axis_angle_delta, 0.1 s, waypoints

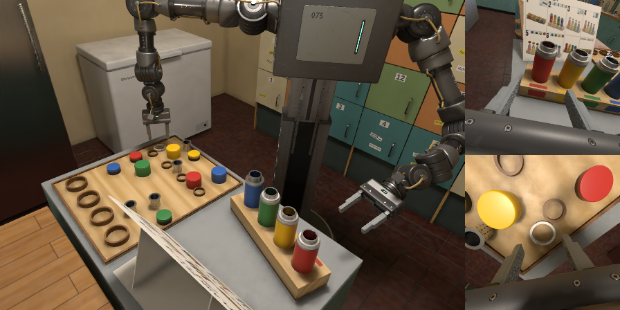R 66 -632 832, 0 0 -100, 33 -95 0, 62. L 544 71 931, 52 -77 -37, -83 -56 0, 74. Base. Camera 1185 -211 1550, -82 -7 -57, -11 99 3

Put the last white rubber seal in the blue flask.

right position: 0.0 0.0 -0.4; rotation: 0.46 -0.07 -0.89 0.9
left position: 0.0 0.0 0.0
base: 0.0 0.0 0.0
